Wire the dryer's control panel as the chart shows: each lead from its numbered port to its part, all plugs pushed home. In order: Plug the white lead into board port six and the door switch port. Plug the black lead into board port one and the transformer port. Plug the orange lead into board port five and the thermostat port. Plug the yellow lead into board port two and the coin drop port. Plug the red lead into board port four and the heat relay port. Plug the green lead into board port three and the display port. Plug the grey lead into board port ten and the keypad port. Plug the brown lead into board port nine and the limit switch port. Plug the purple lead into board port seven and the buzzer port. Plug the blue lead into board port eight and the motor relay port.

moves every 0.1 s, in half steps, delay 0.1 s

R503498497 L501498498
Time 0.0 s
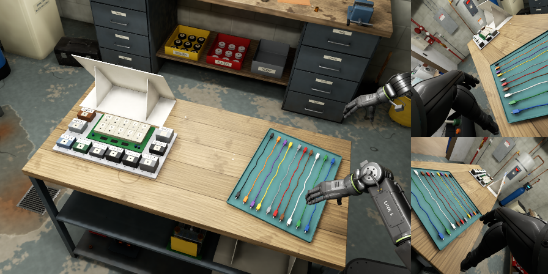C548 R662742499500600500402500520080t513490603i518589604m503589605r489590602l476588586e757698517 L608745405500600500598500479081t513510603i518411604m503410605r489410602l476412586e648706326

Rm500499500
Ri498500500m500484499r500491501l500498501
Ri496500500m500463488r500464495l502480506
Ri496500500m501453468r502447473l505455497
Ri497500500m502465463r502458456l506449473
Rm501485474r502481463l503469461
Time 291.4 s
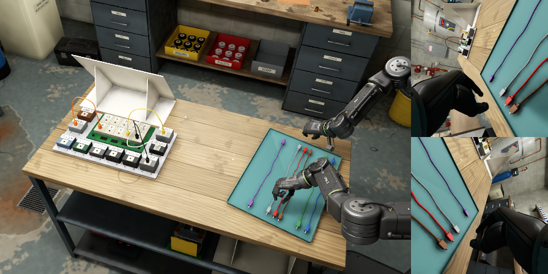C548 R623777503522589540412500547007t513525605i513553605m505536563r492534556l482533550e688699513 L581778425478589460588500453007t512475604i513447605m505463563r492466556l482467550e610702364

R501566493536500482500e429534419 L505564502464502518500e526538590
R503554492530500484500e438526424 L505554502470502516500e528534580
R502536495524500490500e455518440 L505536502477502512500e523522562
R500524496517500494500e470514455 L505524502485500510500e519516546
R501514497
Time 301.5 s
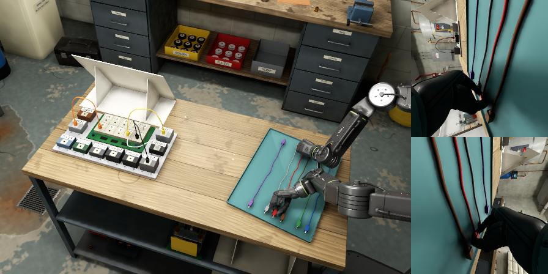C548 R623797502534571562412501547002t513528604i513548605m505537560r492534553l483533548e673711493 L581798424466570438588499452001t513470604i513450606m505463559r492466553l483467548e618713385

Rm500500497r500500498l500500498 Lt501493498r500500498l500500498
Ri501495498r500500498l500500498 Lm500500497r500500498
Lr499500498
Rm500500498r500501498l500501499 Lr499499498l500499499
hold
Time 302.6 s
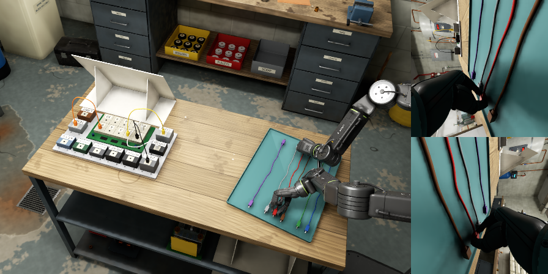C548 R623795501532574560412500547002t513528604i514549605m505537555r492534549l482534545e673709495 L581796425468573440587499452001t513470604i513450606m506463555r491465549l482466545e617712384

R502442490465500520500 L505444506533500481500
R503442485462502522500t501507498i501493498r499501499l500501499 L505444506536500479500t501492498r500499500
R506448481460502523500t501509498i501492498m500501499e545456558 L504448507538502478500t501490497i502510496m500500499r500499499l500499499e478456435
R508454480458502524500t501510497i501490497m500501498r500501499e548464554 L503454505540502477500t501489497i502511496
R509458478458502524500t502512496i502489496r500501499l500500499e551470550 L503458505539502475500t501487496i502513496m500499498r500499498
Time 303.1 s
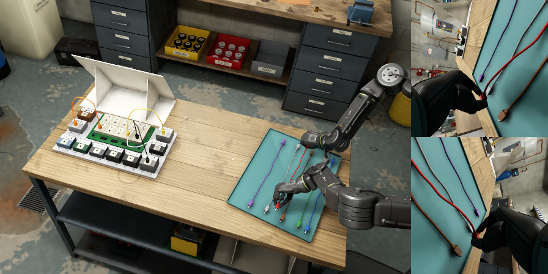C548 R623786498521589540412500548002t513529604i513549605m505537555r491535549l482535544e680700506 L582786427478588459587499451001t513470604i514450606m506463555r491465549l482465544e612703372

R510462477458502524500t501513496i502487495r500501498 L503462505539502475500t502486495i502514495l500500499
R512464476458502524500t502514495i503486494m500500499 L505464504539502475500t502485494i502515494
R513466477458502524500 L505466504540502477500t502486495i502514495
R513466477458502524500 L504466507540502477500t502485494i503515494
R513464477458502524500 L503466505540502477500
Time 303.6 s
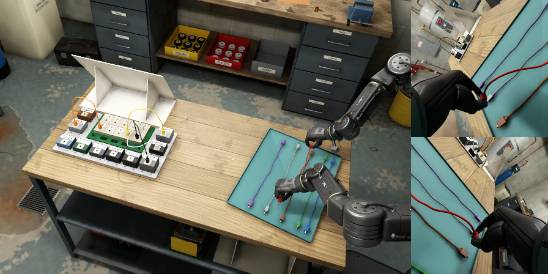C548 R624779493506599513413499549001t513529604i515548605m505538553r492536547l482535543e691696516 L583780429493599484586498449001t512469604i513450606m506462553r492464547l482465543e610698359

R512464476458502524500e559496532 L503468505539502475500
R511462474459502526500 L503466505539504475500
R512460471459504526500 L504464507539504475500
R513456469459506526500 L504462507539506475500
R513450464459506526500 L505458509539508475500e506488463
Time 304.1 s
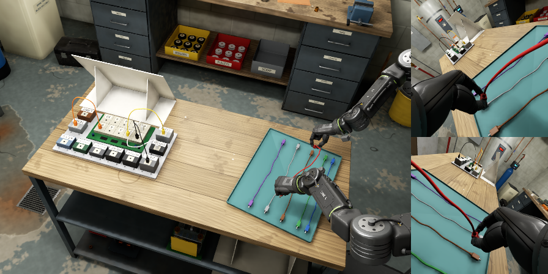C548 R625772487489598485414498551001t513529604i515548605m505538553r492536547l482535543e703695523 L584773431509599511585498447000t512469604i515450606m506462553r492464547l482465543e611697347

R511442456461510525500 L505452513537512476500
R513434446463512524500 L506444517536514475500t504485495
R515428441469516523500 L507434521532520475500
R516424435474518520500t503514495e514502506 L507424528530524476500
R518422434478518518500e500498500 L508414532527528479500
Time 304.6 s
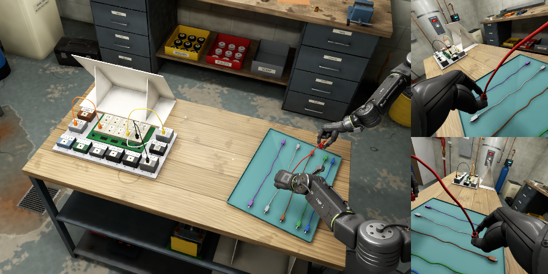C548 R627759477472589463419498558001t513529604i515548605m505538553r492536547l482535543e713697526 L586763435529591531579497438001t513469604i515450606m506462553r492464547l482465543e611693341

R516418431479518515500 L510408537524530481500
R516418431480518515500 L511404539522532482500
R516420431480518515500 L516406539522534482500
R514430439484518513500 L516416535520532483500
R512440449486514512500 L516428530518528486500
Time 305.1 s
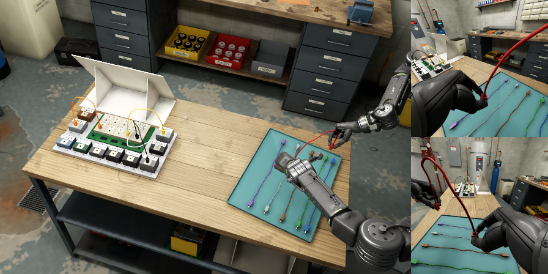C548 R629743464458579456427499568001t513529604i515548605m505538553r492536547l482535543e711697526 L588745443547581536564498423001t513469604i515450606m506462553r492464547l482465543e611692341

R509456461488510508500t504514495i500487495e472496490 L514448522514520488500
R509470473492508506500e478494493 L510464515510514493500t504489496i500511496
Rt504510497i500491497 L507478510t503493498i499507498
Rt501506498i501495498 Lm500501501r500500501
R503496496t499505498m500500501r500500501 Ll500500501
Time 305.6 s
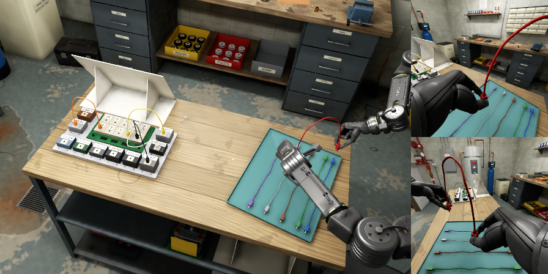C548 R631736457451574455432500573001t516529604i513549605m505538553r492536547l482535543e707696524 L590736447556575536554500416001t515470605i513450606m506462553r492464547l482465543e611696344

Ri501494498l500500501 Lt500493498
Rm500500502
hold
hold
hold
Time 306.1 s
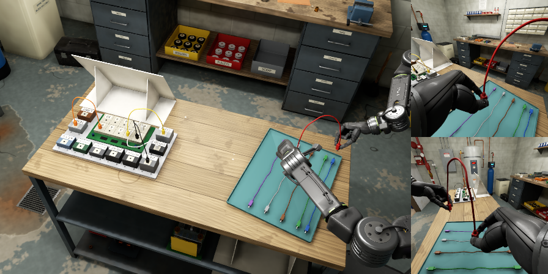C548 R631736457451574455432500573002t515529604i513549605m505538555r492536548l481535544e706696524 L590736447556574536554500416001t515470605i513450606m506463554r492464548l481465544e611696345

B498505497
Lt499493498m500500501r500501501 B495512492
Rt499506499r500499501 B492521485
B489530480
B486539475
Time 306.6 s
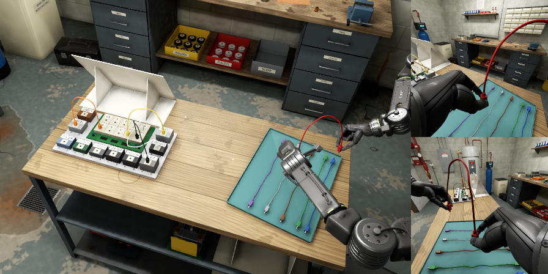C548 R632736454449574456434500575002t514529604i513549605m505538555r492535549l481535544e709696519 L591736445557575534551500414001t514470605i513450606m506463554r492465549l481465544e609696342

B484545470
B482551465
B480557462
B479561460
B478563458
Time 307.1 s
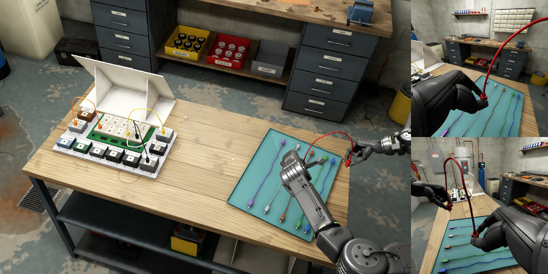C548 R635736436444574463444500583002t514529604i513549605m505538555r492535549l481535544e719696493 L593736433561575527540500408001t514470605i513450606m506463555r492465549l481465544e599696330

B477564457
B477565457
B478564457
Rt499506498i501493498 Lt499493498 B479561459
B480557462
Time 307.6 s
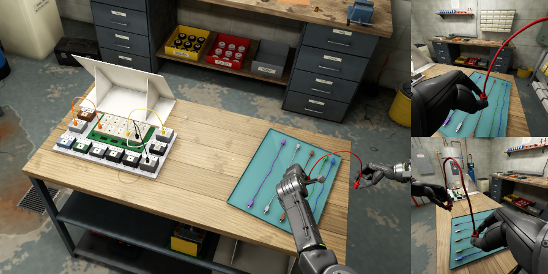C548 R635736413439574473459500591002t514529604i513549605m505538555r492535549l481535544e728696457 L594736417565574517525500403001t514470605i513450606m506463555r492465549l481465544e583696315

B482552465
B484547469
B486540474
B488531479
B491523484
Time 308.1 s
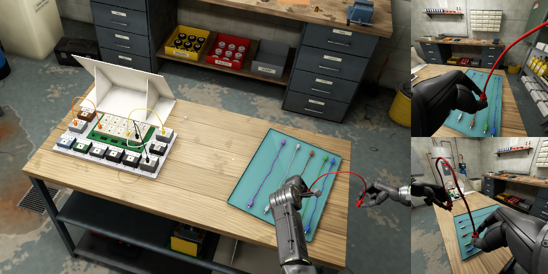C548 R633736397436574480470500595002t513529604i513549605m505538555r492535549l481535544e730696427 L592736405566574509513500401001t512470605i513450606m506463555r492465549l481465544e568696305

B494515490
B498506495
B500504495
B502510489
B503518480
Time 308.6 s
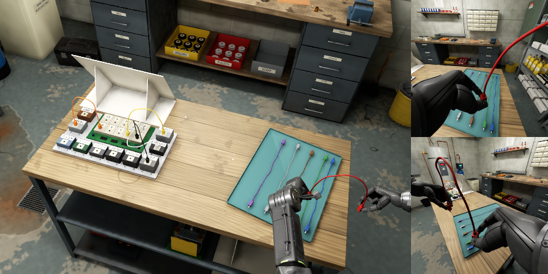C548 R633736395435574482473500596002t513529604i513549605m505538555r492535549l481535544e731696419 L592736404566575507510500400001t512470605i513450606m506463555r492465549l481465544e564696303

B504525472
B505532465
B507539458
B508545451
B510550444
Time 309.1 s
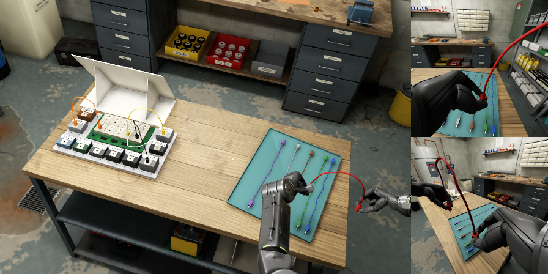C548 R630735394434574491486500599002t513529604i513549605m505538555r492535549l481535544e730696408 L591736408567575498497500400001t512470605i513450606m506463555r492465549l481465544e552696311

B511554439
B512558435
B512561432
B513563430
B513564428
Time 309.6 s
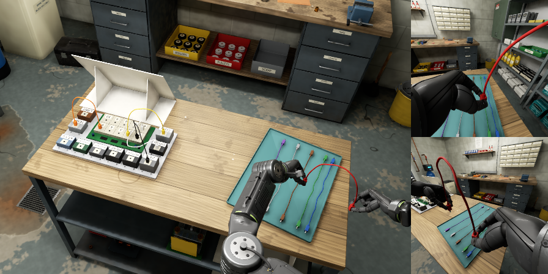C548 R625736394433574507510500599002t513529604i513549605m505538555r492535549l481535544e726696384 L591736418564575482473500404001t512470605i513450606m506463555r492465549l481465544e530696332

B514565427
B514565428
B513563430
B512561432
L502498496 B512558435
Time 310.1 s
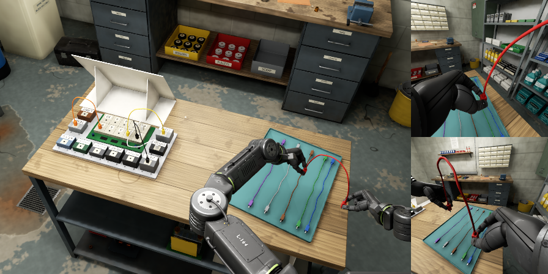C548 R620736396438574525537500593002t513529604i513549605m505538555r492535549l481535544e715696359 L593736429557574465448500415001t512470605i513450606m506463555r492465549l481465544e512696362

B511555439
B509550444
B508545450
B507539456
B506533463
